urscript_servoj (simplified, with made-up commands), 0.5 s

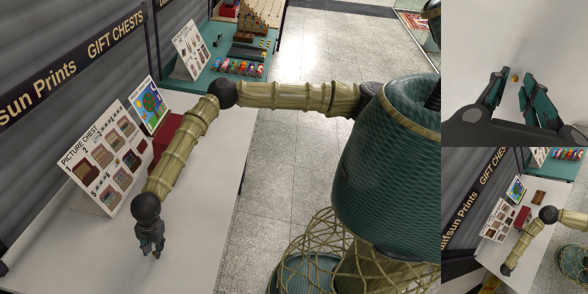R joints 89 10 72 77 93 72 -11, 804 121 47, 0 0 -100, 97 -22 0, 30. Torso joints 703. Base. Camera 621 647 987, -3 -75 -66, -100 0 5
servoj([1.5471, 0.1830, 1.2546, 1.3460, 1.6190, 1.2557, -0.1853])
rq_move(187)
set_torso([0.703])
set_base([0.000, 0.000, 0.0000])

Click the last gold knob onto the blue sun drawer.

servoj([1.5243, 0.1756, 1.2427, 1.3265, 1.6073, 1.2359, -0.1928])
rq_move(201)
